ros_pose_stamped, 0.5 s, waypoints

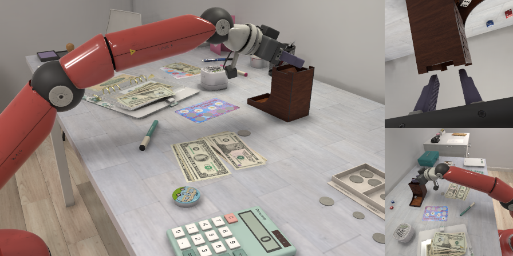R 849 -135 896, 89 -15 -43, 17 99 0, 35. Camera 220 -797 1145, 42 80 -43, 88 -48 -2
pose: {position: {x: 0.8495, y: -0.1349, z: 0.8960}, orientation: {x: 0.071, y: 0.844, z: -0.047, w: 0.530}}
gripper: {position: 0.0348}

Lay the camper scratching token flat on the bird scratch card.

pose: {position: {x: 0.7749, y: -0.1481, z: 0.9048}, orientation: {x: 0.087, y: 0.859, z: -0.046, w: 0.503}}
gripper: {position: 0.0388}
